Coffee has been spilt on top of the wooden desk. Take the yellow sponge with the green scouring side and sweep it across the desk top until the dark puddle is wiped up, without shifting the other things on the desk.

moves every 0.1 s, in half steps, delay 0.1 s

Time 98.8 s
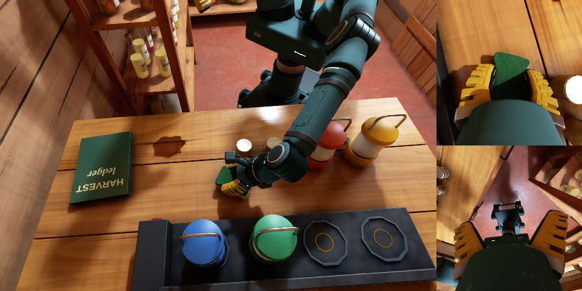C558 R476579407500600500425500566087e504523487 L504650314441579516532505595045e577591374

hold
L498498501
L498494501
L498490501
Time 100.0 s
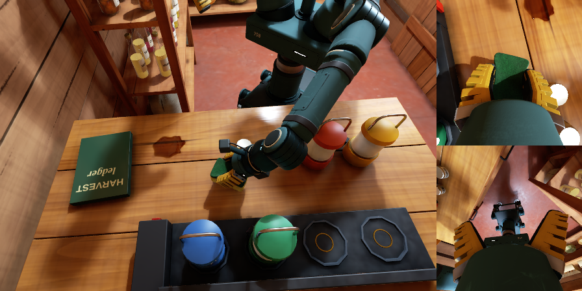C558 R476579407500600500425500566087e504523487 L500639316440579513527505596045e577581376

L467476523500482500500
L462478527500476500500
L454480531500472500500e479446528
L447484535500470500500
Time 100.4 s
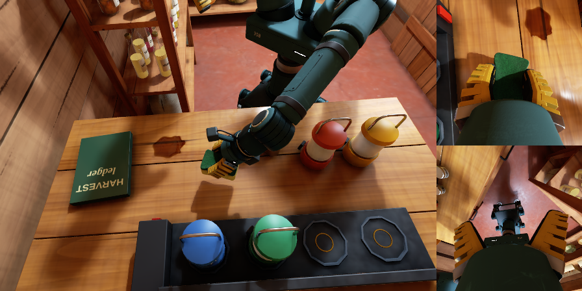C558 R476579407500600500425500566087e504523487 L492635322438579503511504599045e575570380

L441490536500468500500
L437494535500464500500
L435498536500462500500
L432500539498462499500
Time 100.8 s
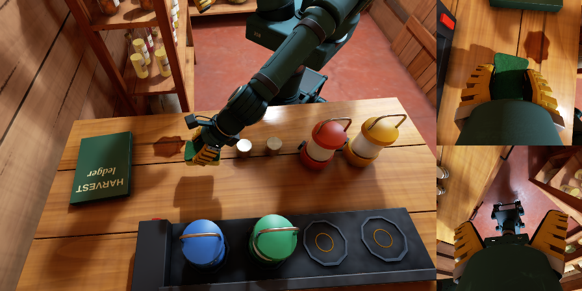C558 R476579407500600500425500566087e504523487 L479633329440579488486504599045e566563388

L428506540498464499500
L425510538500464500500
L431512535500466500500
L433514534500468500500
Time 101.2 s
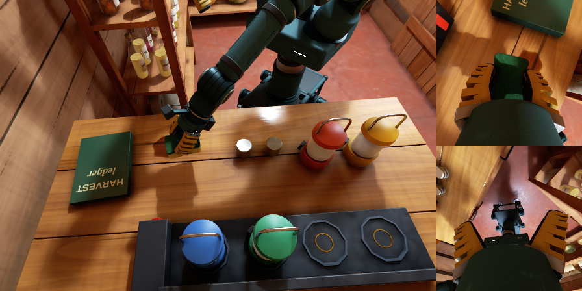C558 R476579407500600500425500566087e504523487 L464635337445579473461504592045e550565401

L438516531498470501500
L443518527498474501500
L448518524500478500500
L456520520500482500500
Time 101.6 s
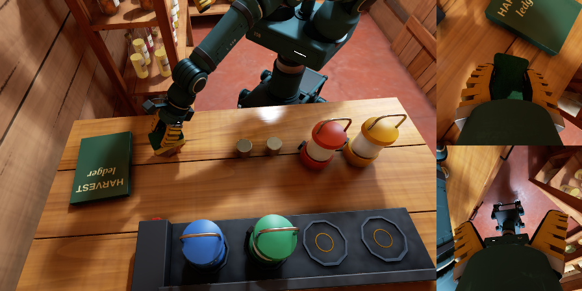C558 R476579407500600500425500566087e504523487 L451638343451579463444504583045e538574412

L463522518500486500500
L473522513500492500500
L478522510500494500500
L485518504
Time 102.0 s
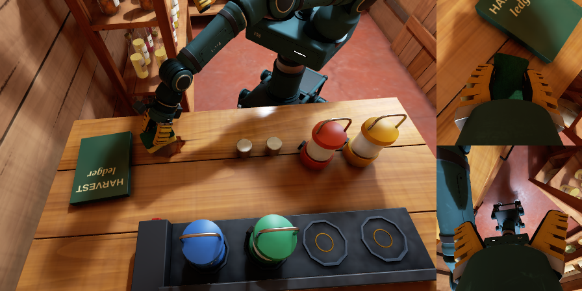C558 R476579407500600500425500566087e504523487 L445643346454579459438504578045e533584415

L488516503
L492514502
L494512502
L498508501
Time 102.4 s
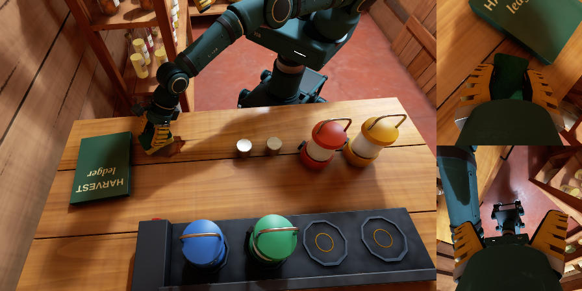C558 R476579407500600500425500566087e504523487 L443646347454579459438505578045e533590414

L499504498
hold
L500502500
hold
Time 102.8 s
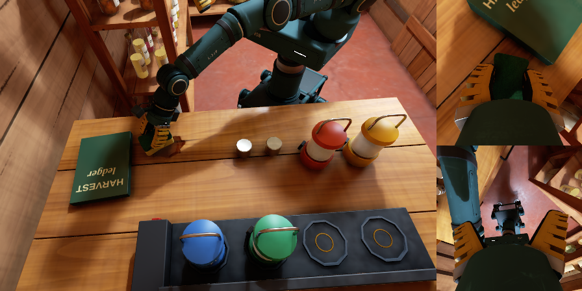C558 R476579407500600500425500566087e504523487 L443647346454579459438504578045e533591414

hold
L500502500
L500506500
L500510500
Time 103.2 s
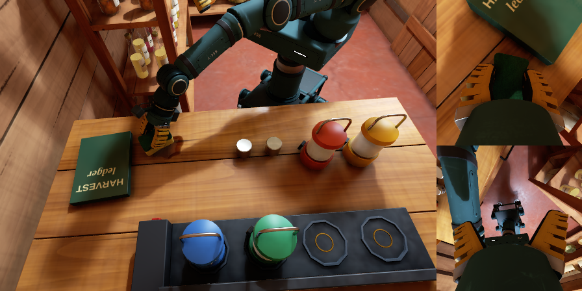C558 R476579407500600500425500566087e504523487 L443647347454579459438504578045e533591414

L500512500
L500510500
L501508502
L501506502
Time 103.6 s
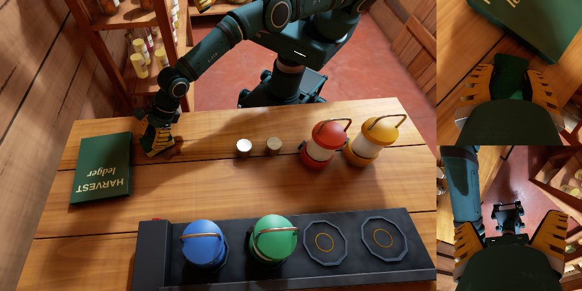C558 R476579407500600500425500566087e504523487 L443649347454579459438504578045e533592414

L501506502
hold
L500506500
L500506500
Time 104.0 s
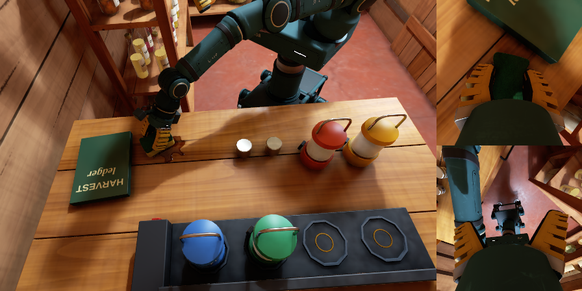C558 R476579407500600500425500566087e504523487 L443650347454579459438505578045e532592414

L502508499
L500508500
L500500500
hold
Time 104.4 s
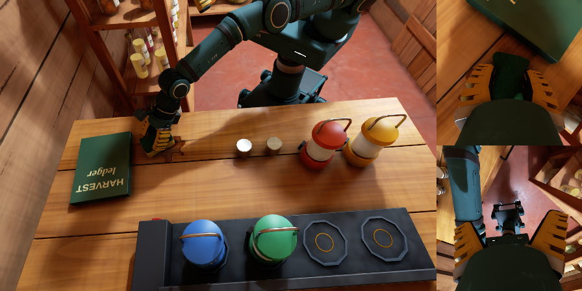C558 R476579407500600500425500566087e504523487 L443650347454579459438505578045e532593414

hold
hold
hold
hold
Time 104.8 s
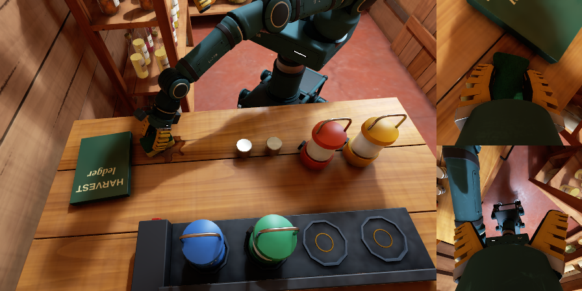C558 R476579407500600500425500566087e504523487 L443650347454579459438505578045e532592414

hold
L503502495
L508504490
L510504485
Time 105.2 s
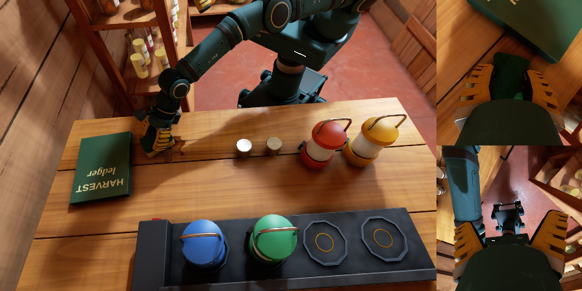C558 R476579407500600500425500566087e504523487 L443650346454579459438504578045e533592414

L512502484
L512502482
L512504482
L512504482
